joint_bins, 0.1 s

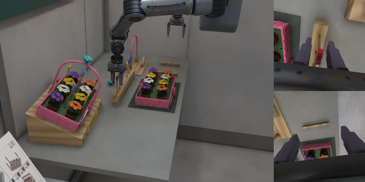R joints 89 104 -101 133 -81 -8 28, 240 -460 282, 0 0 -100, -100 -1 0, 93. L joints 87 14 -125 79 -54 3 67, 506 112 134, 0 -1 -100, 100 0 0, 35. Torso joints 629. Base. Camera 92 1612 834, 18 -88 -43, -98 -21 3

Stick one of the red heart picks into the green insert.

128 128 128 128 128 128 128 253 128 128 128 128 128 128 128 1 128 128 128 128
